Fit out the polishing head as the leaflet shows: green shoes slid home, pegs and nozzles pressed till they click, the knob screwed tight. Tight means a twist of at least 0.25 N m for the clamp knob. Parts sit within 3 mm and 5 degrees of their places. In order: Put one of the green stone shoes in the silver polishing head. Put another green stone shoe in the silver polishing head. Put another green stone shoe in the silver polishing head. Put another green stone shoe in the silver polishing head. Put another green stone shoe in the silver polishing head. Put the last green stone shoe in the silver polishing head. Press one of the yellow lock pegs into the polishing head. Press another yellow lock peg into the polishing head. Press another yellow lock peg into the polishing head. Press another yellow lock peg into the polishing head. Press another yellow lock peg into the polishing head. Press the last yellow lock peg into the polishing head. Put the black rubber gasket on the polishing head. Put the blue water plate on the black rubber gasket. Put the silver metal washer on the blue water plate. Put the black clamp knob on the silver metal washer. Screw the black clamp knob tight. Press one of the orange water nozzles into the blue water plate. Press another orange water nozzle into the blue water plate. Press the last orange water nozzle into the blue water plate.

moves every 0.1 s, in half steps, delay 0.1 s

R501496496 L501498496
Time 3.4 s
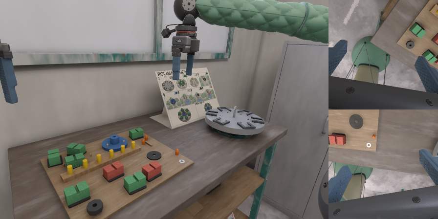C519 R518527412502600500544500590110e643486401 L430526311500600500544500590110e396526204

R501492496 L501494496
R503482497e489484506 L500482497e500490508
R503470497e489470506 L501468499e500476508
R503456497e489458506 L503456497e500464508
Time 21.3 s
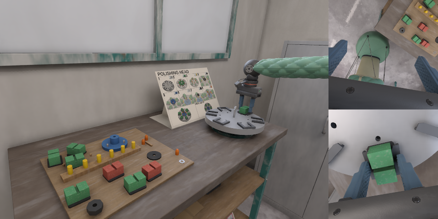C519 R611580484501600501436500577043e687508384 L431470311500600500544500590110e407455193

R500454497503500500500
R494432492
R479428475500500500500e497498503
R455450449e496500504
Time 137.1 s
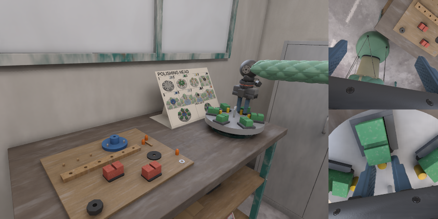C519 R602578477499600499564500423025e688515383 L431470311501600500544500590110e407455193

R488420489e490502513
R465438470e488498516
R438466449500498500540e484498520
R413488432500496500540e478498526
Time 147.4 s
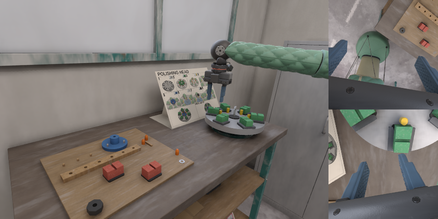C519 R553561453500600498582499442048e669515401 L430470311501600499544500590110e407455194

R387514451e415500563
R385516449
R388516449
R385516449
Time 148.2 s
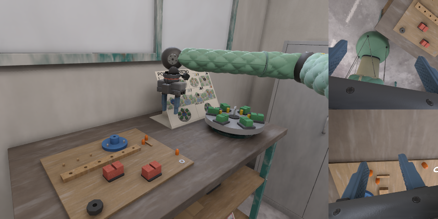C519 R502570432500600498582499442048e629516425 L430470311501600499544500590110e408455194

R388512452e379504537
R390510454e379500532
R384510451
R388512452
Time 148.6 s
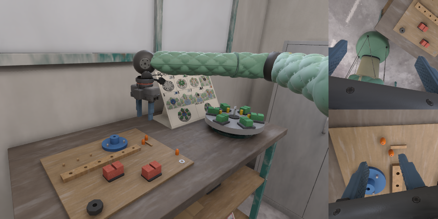C519 R476573422500600498582499442048e603516431 L431470311500600499544500590110e408455193

R393514454
R408528460
R427542467
R461544480e441514499
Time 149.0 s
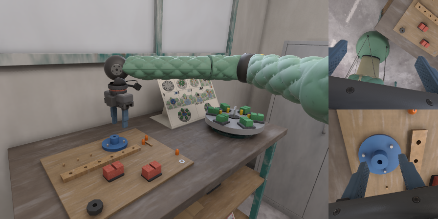C519 R456580414500600498582499442048e582519433 L430470311501600499544500590110e408454194

R488534492
R500516497
hold
R500496497
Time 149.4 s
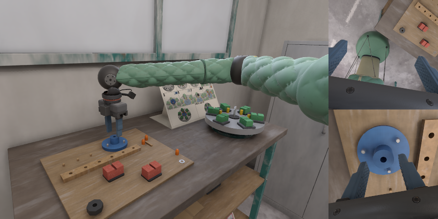C519 R454585413499600498582499442048e580520433 L431470311500600500544500590110e408454193

hold
R500500497
R503512497
R506522497
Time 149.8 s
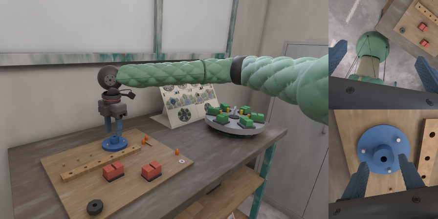C519 R454587413499600498582500442048e580521433 L430470311501600500544500590110e408454194

R504528498
R501526499500500500474
R500514497
hold
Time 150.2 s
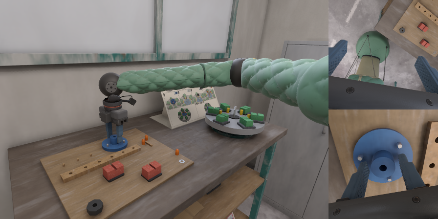C519 R454592413499600498582499442033e580523433 L431470311500600499544500590110e408454194

hold
R503494497
R504478498
R509458503
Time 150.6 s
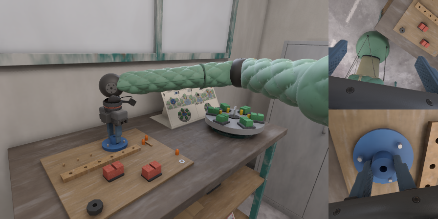C519 R455591413499600498582499442033e580522433 L430470311501600500544500590110e408454194

R534440513500502500500
R563430524500506500500
R596440536500514500500e586478496 Le497508511
R614462539500520500500
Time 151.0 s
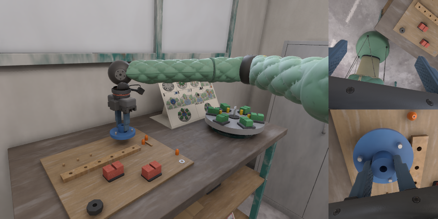C519 R467579419499600498579500438033e594518432 L431470311501600500544500590110e408454194

R623468545500524500500
R622468546499524499500
R622466546500524497500
R623466545501526499500
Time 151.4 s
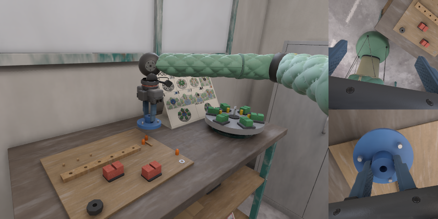C519 R494572429499600498566499425033e621516427 L431470311500600500544500590110e408454193

R621468543500526500500
R619470543500524500500
R617472545501524499500
R619472546501524499500e585498457
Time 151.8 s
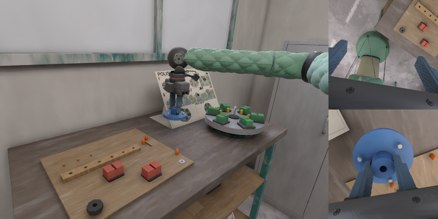C519 R521567440498600499550500414033e646514417 L431470311500600500544500590110e408454193

R617470545500524500500e581504455
R622468546500526500500e578504450
R617468542499524499500e568500451
R619468541499524499500e562500452
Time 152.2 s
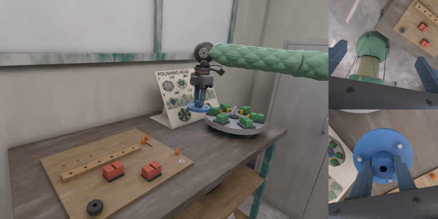C519 R547561450498600499533499406033e666514404 L431470311500600500544500590110e407454193

R613468541501524499500e554502455
R616466543501526499500e551502455
R614466545500522500500e544502459
R613472546500518500500e540502464
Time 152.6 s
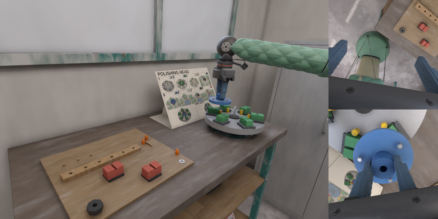C519 R573554461498600499515499401033e679515392 L431470311501600500544500590110e407454193

R594498537501514499500
R571522526501508499500
R543534513
R517532502
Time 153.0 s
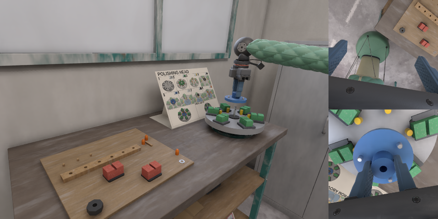C519 R589558467498600499509499400033e686515385 L431470311500600500544500590110e407455193

R504516498
hold
hold
hold
R501504499500502500500
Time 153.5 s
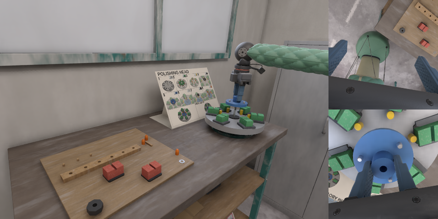C519 R590561467498600499509499400033e686514384 L431470311501600500544500590110e407455193

R501512499500504500500
R501514499
R501512499e495506509
R500506497
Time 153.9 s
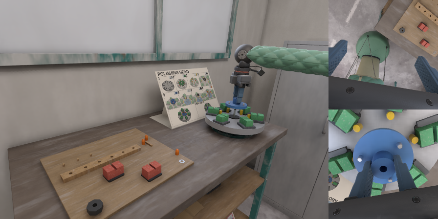C519 R590564468498600499507499400033e686515384 L431470311501600500544500590110e407455193

hold
hold
hold
R503512497
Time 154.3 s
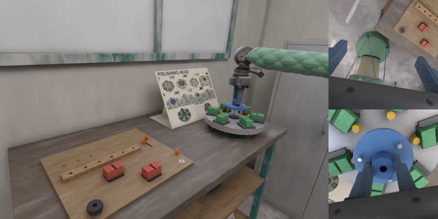C519 R590565468498600499507499400033e686515385 L431470311501600500544500590110e407455193

R501532496
R501544496
R501546496e495504509
R501532496e495506509
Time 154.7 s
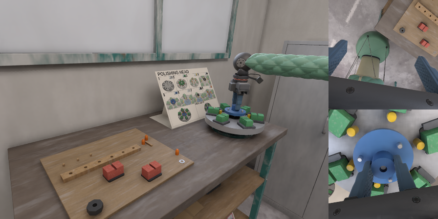C519 R590575467499600499507499400033e686515384 L431470311501600500544500590110e407455193

R501516496e493502510
Re490500507
hold
hold
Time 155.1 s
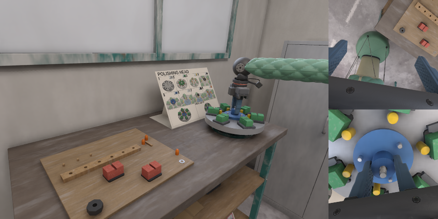C519 R590577467498600499507500400033e687515384 L431470311500600500544500590110e407455193

hold
R500498497500500500515
hold
hold
R501494499
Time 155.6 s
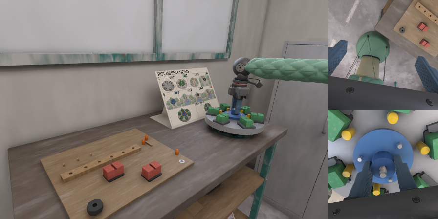C519 R590577467498600499507499400048e686515384 L431470311501600500544500590110e407455193

R503478497
R501456496
R498428493e493500510
R493414487e492502512
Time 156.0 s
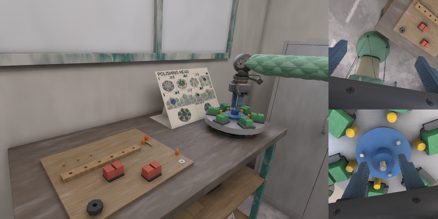C519 R590569467498600499507499400048e687515384 L431470311501600500544500590110e407455193

R475434468500496500500e489500514
R453464445500490500484e486498517
R433494425500482500500e484500520
R418510409500474500500e479500525
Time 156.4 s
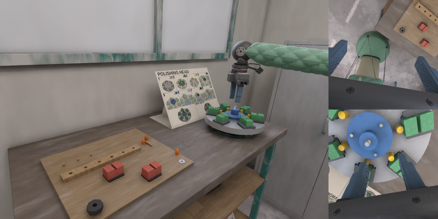C519 R580560456498600500514500401032e685515386 L431470311501600500544500590110e407455193

R414518402500470500500e474500530
R417520402500470500500e470498535
R415522401499470501500e462500541
R414522402499468501500e452498548
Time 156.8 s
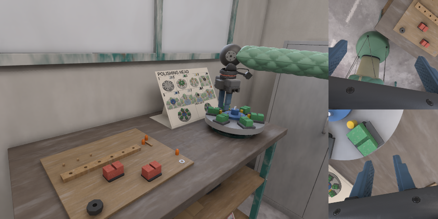C519 R561565435499600500537500407032e680515391 L431470311501600500544500590110e407455194

R417522405499468501500e448500552
R414522402499468501500e438498557
R417522405500470500500e428500561
R417522405500470500500e418500566
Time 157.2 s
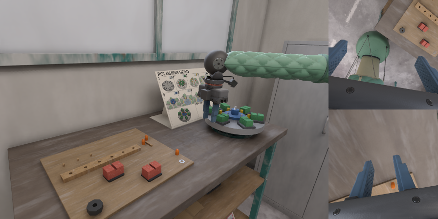C519 R542571415499600499558500418032e668515402 L431470311501600499544500590110e407455194

R415522403499470501500e409500568
R418522406499472501500e403500565
R428534416499476501500
R444546434499484501500
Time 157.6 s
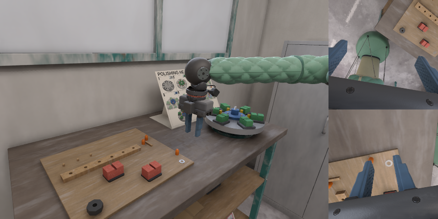C519 R524577395499600499573500432032e649515415 L430470311501600500544500590110e407454194

R468546461
R488534483
R500518494500500500500
hold
